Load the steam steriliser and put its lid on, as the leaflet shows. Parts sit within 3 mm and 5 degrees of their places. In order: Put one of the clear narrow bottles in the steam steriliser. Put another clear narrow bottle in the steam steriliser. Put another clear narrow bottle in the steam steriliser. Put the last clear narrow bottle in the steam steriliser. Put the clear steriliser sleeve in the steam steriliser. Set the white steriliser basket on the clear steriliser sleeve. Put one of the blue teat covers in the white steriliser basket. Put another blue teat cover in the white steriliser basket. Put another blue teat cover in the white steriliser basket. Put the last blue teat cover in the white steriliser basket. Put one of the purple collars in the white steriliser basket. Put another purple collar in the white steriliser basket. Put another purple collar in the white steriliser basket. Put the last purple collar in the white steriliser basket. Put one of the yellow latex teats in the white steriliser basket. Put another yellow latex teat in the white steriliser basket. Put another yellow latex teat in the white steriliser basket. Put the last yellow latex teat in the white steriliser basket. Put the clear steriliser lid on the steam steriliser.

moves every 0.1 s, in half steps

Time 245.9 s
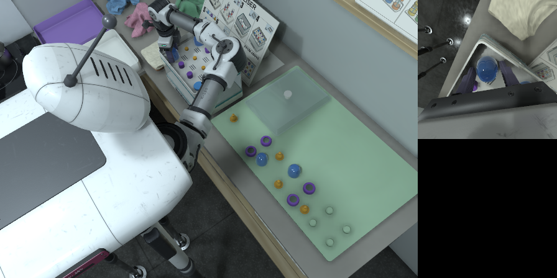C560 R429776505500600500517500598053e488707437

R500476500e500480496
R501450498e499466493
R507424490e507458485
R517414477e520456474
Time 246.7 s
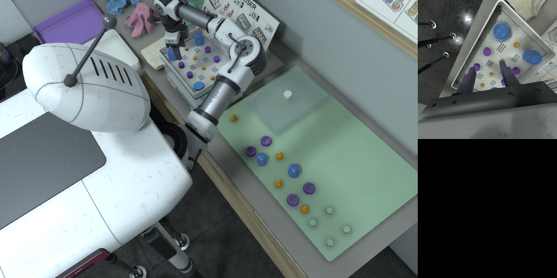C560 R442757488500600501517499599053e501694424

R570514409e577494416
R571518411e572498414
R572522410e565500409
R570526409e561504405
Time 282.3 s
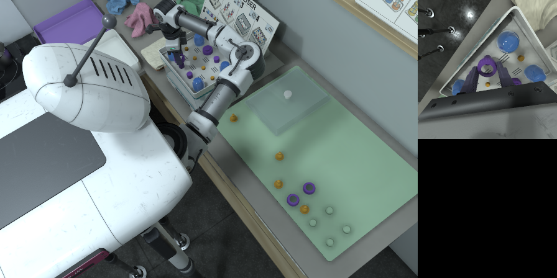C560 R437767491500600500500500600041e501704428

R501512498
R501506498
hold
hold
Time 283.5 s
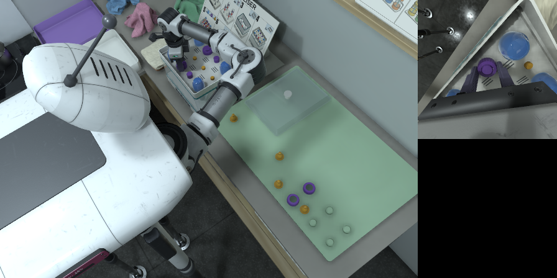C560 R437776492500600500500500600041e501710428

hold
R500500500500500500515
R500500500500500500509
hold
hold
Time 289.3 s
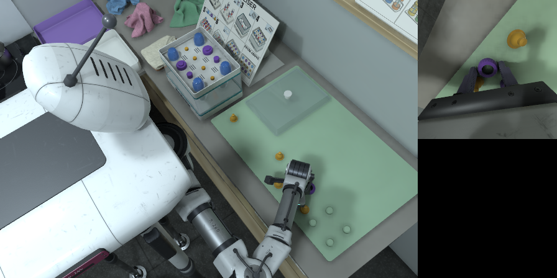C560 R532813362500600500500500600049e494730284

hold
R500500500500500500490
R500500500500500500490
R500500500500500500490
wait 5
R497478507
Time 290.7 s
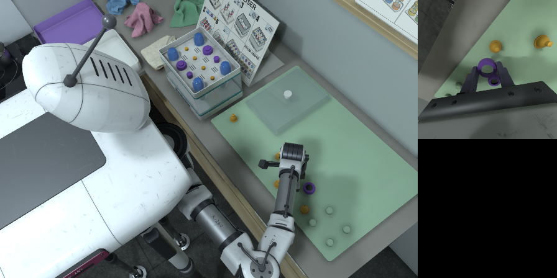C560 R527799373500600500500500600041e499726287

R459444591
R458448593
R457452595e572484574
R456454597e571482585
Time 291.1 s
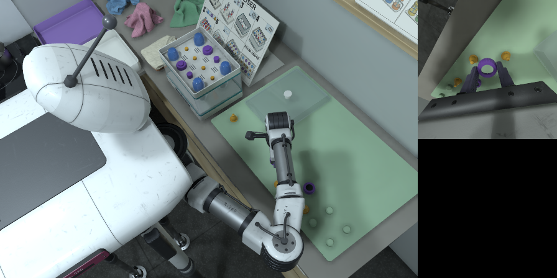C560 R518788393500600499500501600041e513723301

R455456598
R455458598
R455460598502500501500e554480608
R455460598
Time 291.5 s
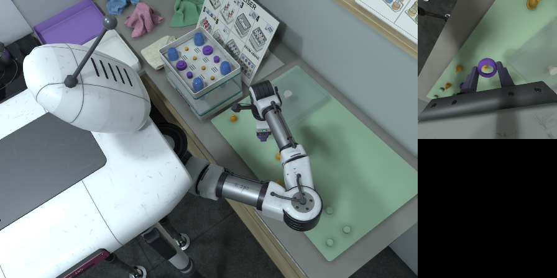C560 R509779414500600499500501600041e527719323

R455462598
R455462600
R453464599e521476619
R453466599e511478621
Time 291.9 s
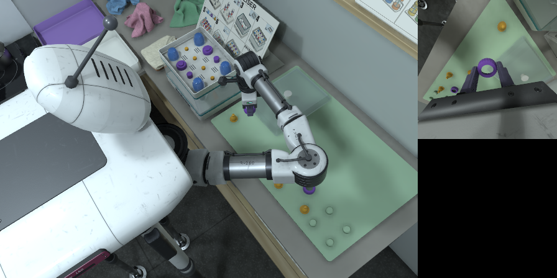C560 R499771435500600499500501600041e534715349

R455468600e503476615
R455470600
R455472600
R454474602
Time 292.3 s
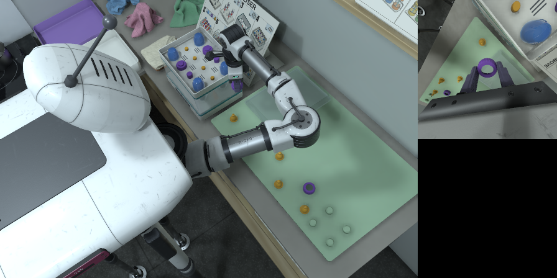C560 R489765457500600499500501600041e533711375

R452476601e472486606
R451478603e464486604
R453482604e456488601
R454492602e453496595
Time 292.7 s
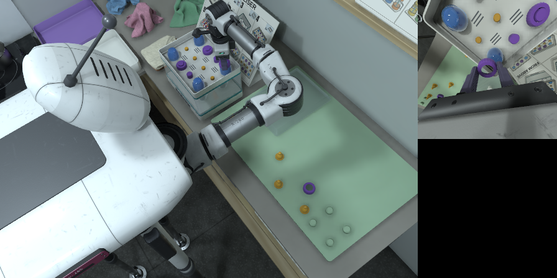C560 R479761479500600499500501600041e525708398

R457500599e449502589
R465516583e454508572
R472530562e464512552
R486534535
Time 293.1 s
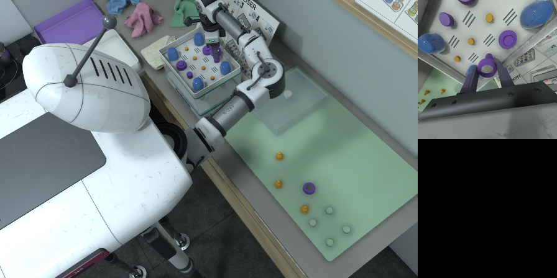C560 R472765495500600499500501600041e514709415

R496530514
R501520503
R501512498
hold
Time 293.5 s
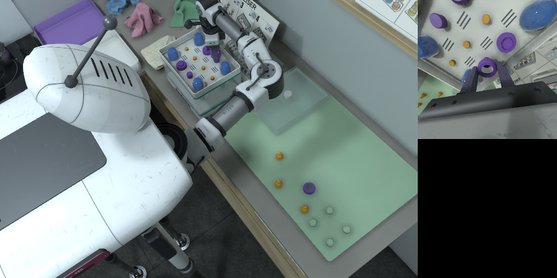C560 R471769496500600500500500600041e514712416

hold
hold
R501518498502502501500
R500534496
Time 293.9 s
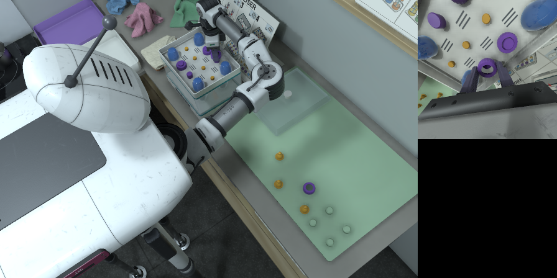C560 R472771495500600500501500600041e514713416

R499538497
R500528500
R502518501
hold
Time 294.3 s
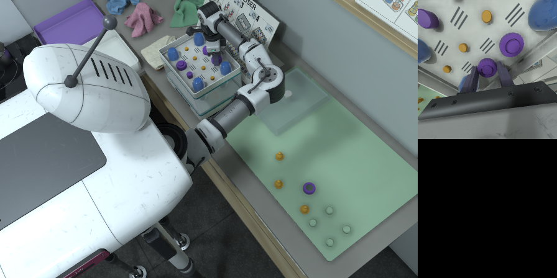C560 R472776495500600500501500600041e515716416

R500502500
hold
hold
R500502500500500500514
R500500500500500500510
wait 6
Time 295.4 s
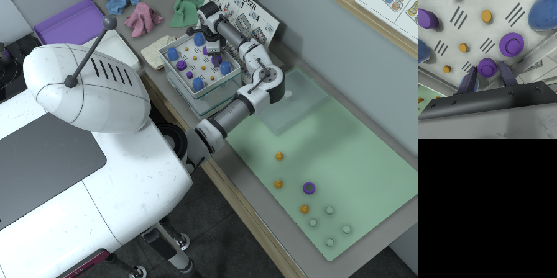C560 R472776495500600500501500600051e515716416

hold
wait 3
R501478498
R502452495e504472491
R511426481e509454480
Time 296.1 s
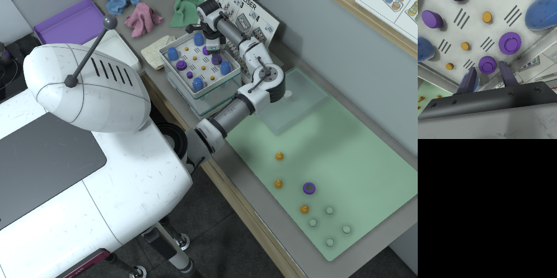C560 R472772495500600500501500600051e515714415

R524414462
R538422440
R548440423
R556464411e548484410
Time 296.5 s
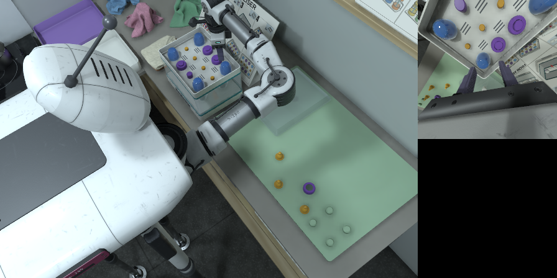C560 R479756483500600501501499600051e522706403

R559482404e545488400
R561496400e542498394
R562506401e535510393
R562514403e530516391
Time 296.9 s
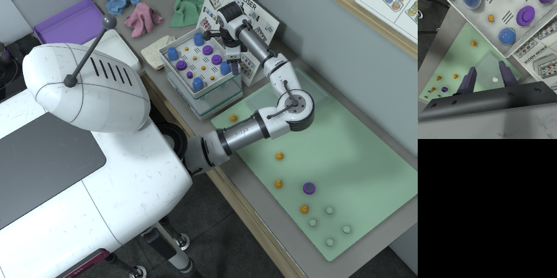C560 R492754462500600501501499600051e530705381

R562520403e522518389
R559524404e514518386
R559528404
R558530406
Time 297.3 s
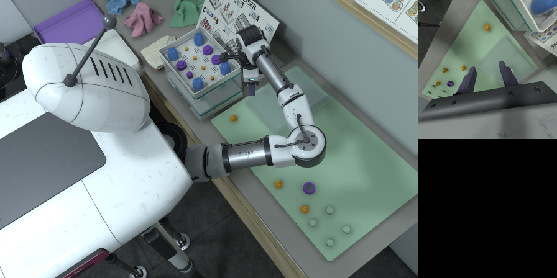C560 R504758442500600501501499600051e534710356

R558534406
R560536406498500499500e482524393
R557538407
R556540409498500499500
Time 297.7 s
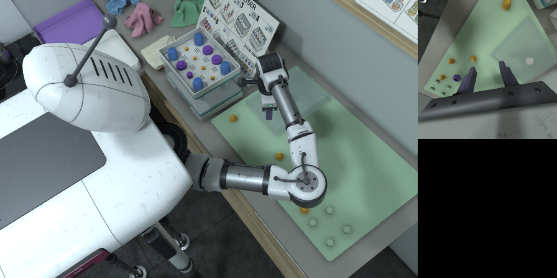C560 R517766422500600501501499600051e530716332

R556542409
R556544409e458526409
R556546409e455520414
R555548413498500499500
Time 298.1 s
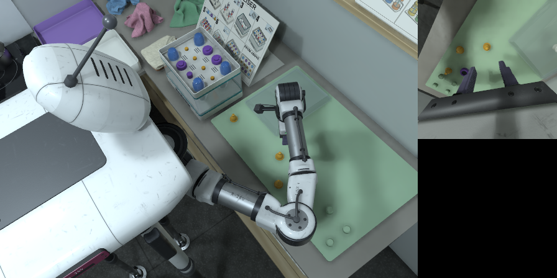C560 R529775402500600501501499600051e522722312

R555552413
R554556415
R551558416e453524448
R546560422e455520453
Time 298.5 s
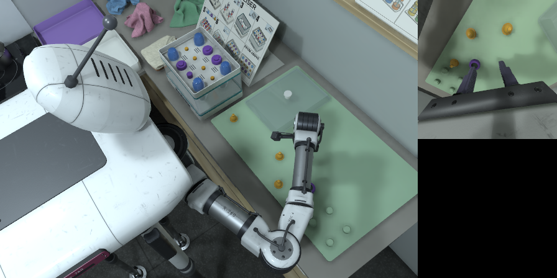C560 R540787384500600500501500600051e511729299

R541562433e466522469
R530556454
R516548474
R505532489
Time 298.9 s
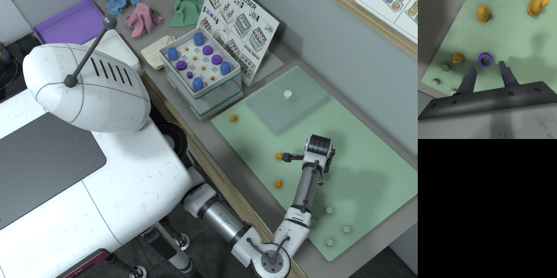C560 R546799374500600500501500600051e505734294

R502516496
R500506500
hold
hold
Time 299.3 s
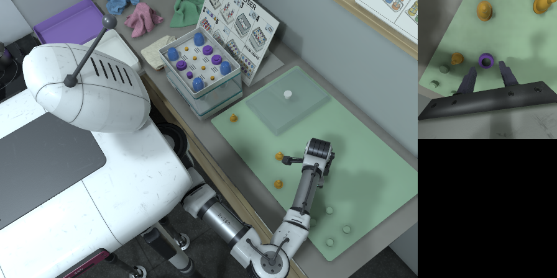C560 R547802373500600500501500600051e505735293

hold
R502522496
R503542493
R502550495
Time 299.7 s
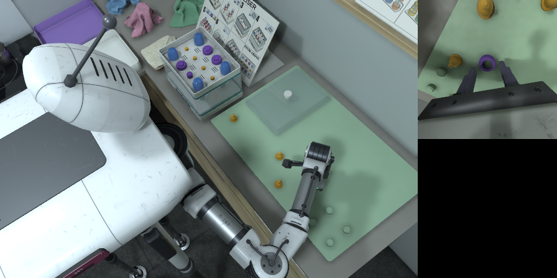C560 R547807372500600500501500600051e504738293

R501544498e500514504
R500530500e501506503
R500512500e501504503
hold
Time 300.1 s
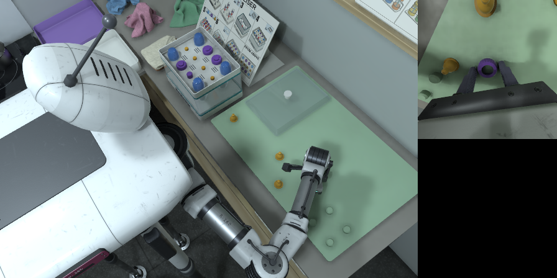C560 R547813373500600500501500600051e504740294

R500500500
hold
hold
R500500500500500500460
R500500500500500500460
R500500500500500500460
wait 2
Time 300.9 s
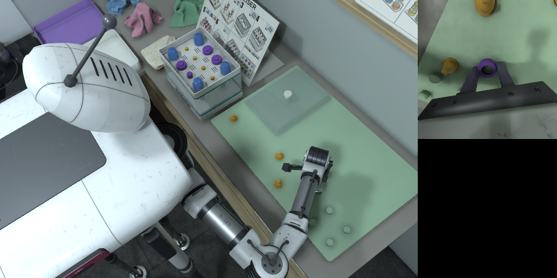C560 R547813372500600500501500600041e504740294

R500500500500500500490
R500500500500500500490
R500500500500500500490
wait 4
R496478505
R487456514
R467442533
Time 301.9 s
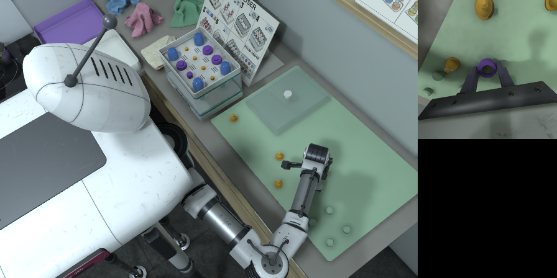C560 R546808374500600500501500600041e505738294

R447438555
R436438568e533476528
R432444572e540478538
R429448573e543484546
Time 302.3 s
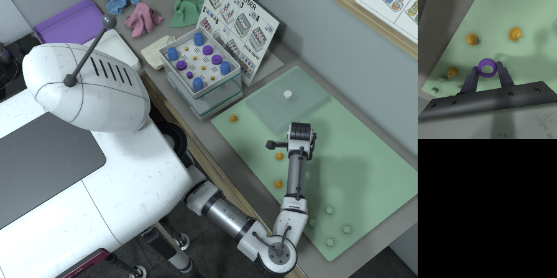C560 R533795387501600500501500600041e511734299

R429452575e547486556
R426454576e550484564
R426456576e551486576
R425458578e551488582
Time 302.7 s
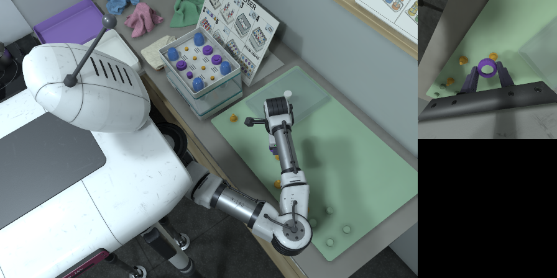C560 R518785403501600500501500600041e522730313

R425460578e548484597
R425460578e545482599
R425462578e539478612
R424462580e533474616
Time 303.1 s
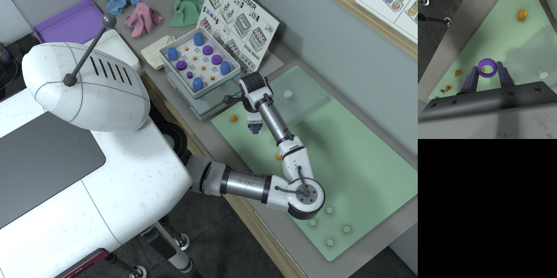C560 R502776419501600499501501600041e531726335

R424464580501500503500
R424466580
R423470579
R424468580e495470623
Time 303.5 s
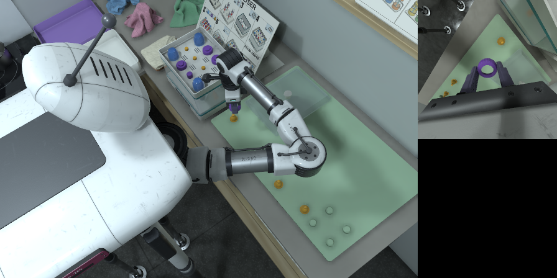C560 R485769437500600499501501600041e535721362

R423470579e484468622
R422472581e478474617
R422476581e467478617
R424480582e458478613
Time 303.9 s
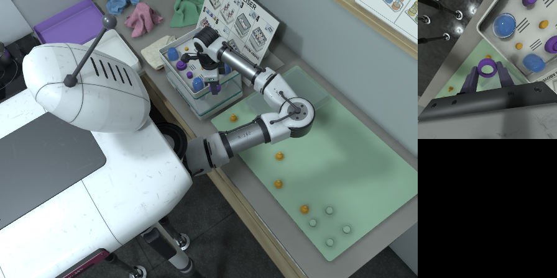C560 R469763454500600499501501600041e530715388

R422484581e452480606
R422490581
R423500577
R437516566
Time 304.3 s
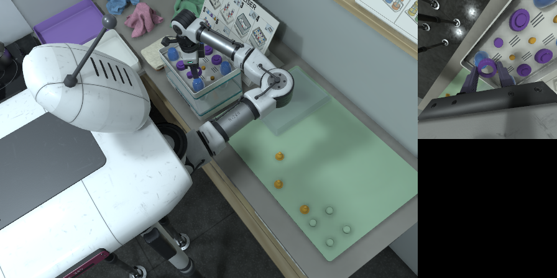C560 R452761471500600499501501600041e518712411

R453530551
R473534530
R491530511
R499520502
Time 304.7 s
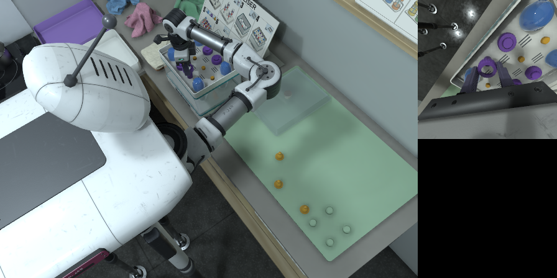C560 R445767478500600499501501600041e512716418

R501510498
Re501496498
R502502501
hold
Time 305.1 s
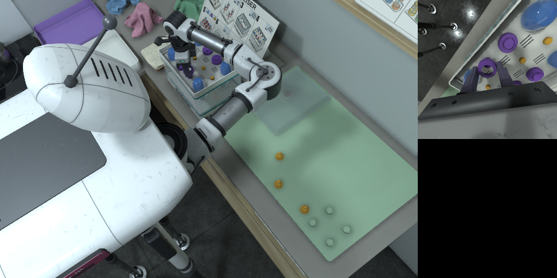C560 R446768478500600499501501600041e513716418

R500500500
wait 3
R499500497
hold
hold
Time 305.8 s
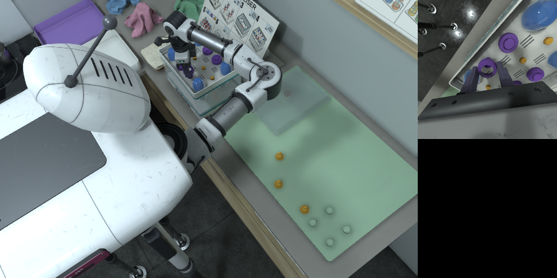C560 R445768478500600499501501600041e513716418

hold
R500520500502500501500
R500536500
R502536501
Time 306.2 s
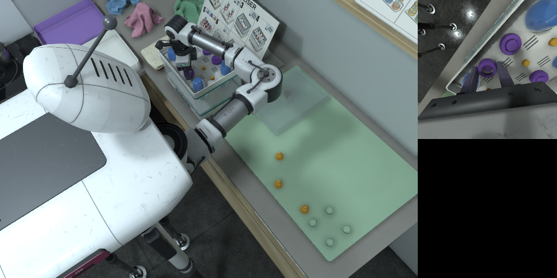C560 R445773478500600500501500600041e513718418

R501526503
R500518500
R500508500
R500502500
hold
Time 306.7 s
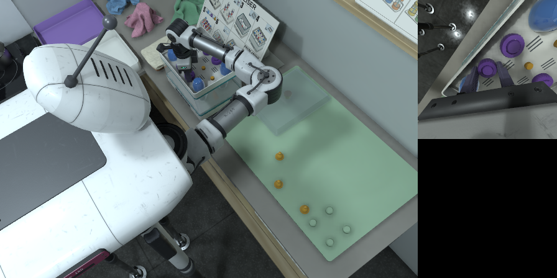C560 R446776478500600500501500600041e513720418

hold
R500502500500498500514
R500502500500498500510
R500502500500500500500
hold
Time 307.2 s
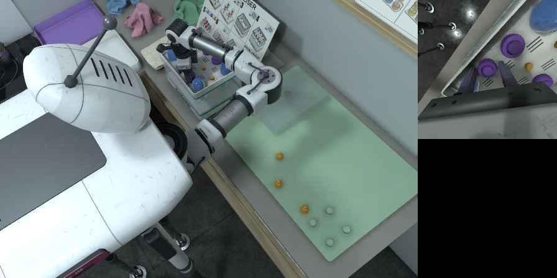C560 R445777478500600500500500600055e513720418

hold
hold
hold
hold
R501476498e501482498
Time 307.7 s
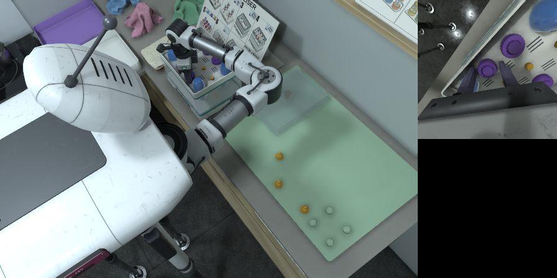C560 R445777478500600500500500600051e513720418

R503450497500502500500e502470496
R516424490500506500500e509456484
R532412477500510500500
R553420460500512500500
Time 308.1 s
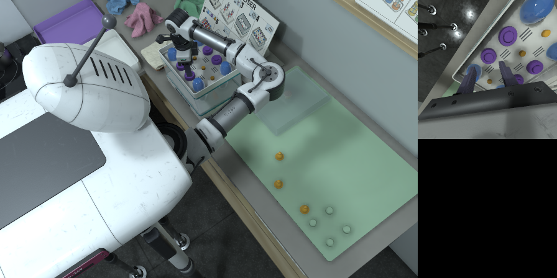C560 R449762476500600501504499600051e515712414

R570442446500514500500
R583478439498516499500
R588510437498516499500e551508407
R584540439497514501500e548526403
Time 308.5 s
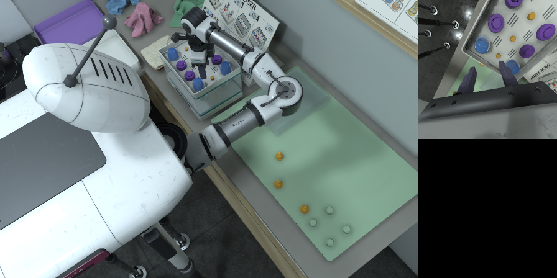C560 R466756463500600501515499599051e526711397

R575562446500514500500e538536412
R563582454500514500500e528546423
R552594462498516499500e520546437
R539602472498516499500
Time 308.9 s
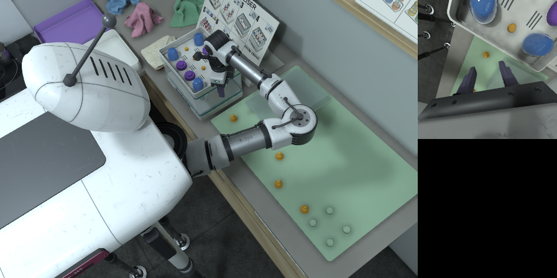C560 R479772453500600500526500597051e532720380

R530606478500514500500
R519602487500510500500
R510594492500506500500e500540485
R504574495e498528495
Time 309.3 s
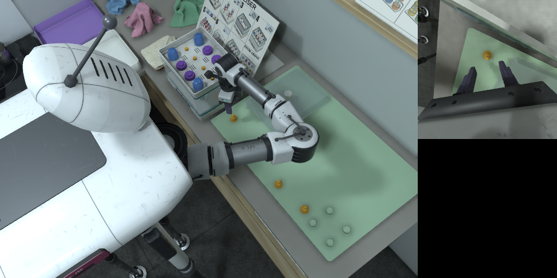C560 R484794450499600500533500594051e533731374

R503552497501502498500
R502530501
R500514500500500500500
hold
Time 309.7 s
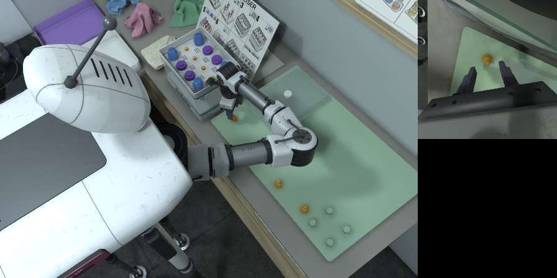C560 R484801450499600501534499594051e533735373

hold
hold
R503504499499484497500
R503504499499470497500
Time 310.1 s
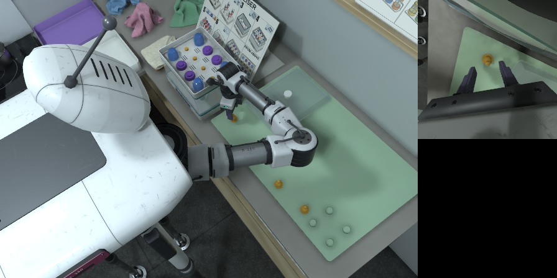C560 R484801450499600501530500595051e533735373

R501506498497462497500
R500504500497460497500
R498502499499460497500e501482507
R498500499500462496500
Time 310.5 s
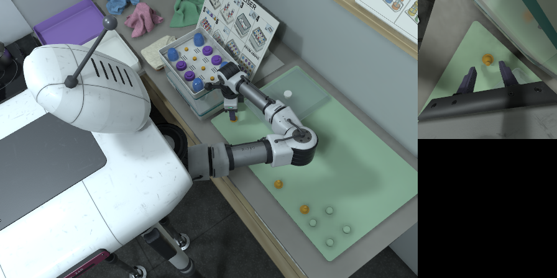C560 R484802449499600500503500600051e533733374

R500498500502464496500
R502500501501464498500
R502500501500464500500
R499500502498464499500
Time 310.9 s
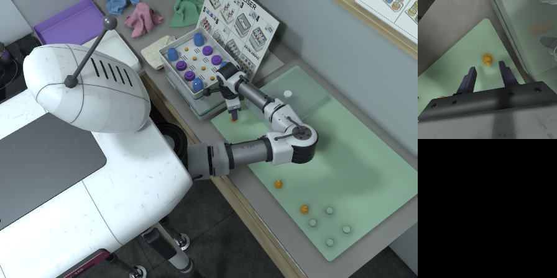C560 R484802449500600500476500597051e533732374

R500500500498464499500
R500500500500464500500e502486501
R500500500500464500500
R499498502500464500500
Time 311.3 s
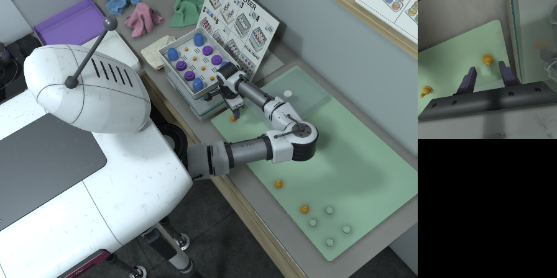C560 R484802450500600500451500587051e533729375

R500498500500466500500
R500500500500466500500
R498502499500464500500
R499500502500464500500
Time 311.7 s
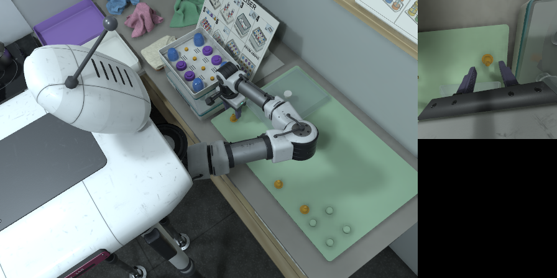C560 R484802450500600500430500571051e533729375

R500500500500464500500e498490504
R500500500500464500500
R500500500500464500500
R499502502500466500500
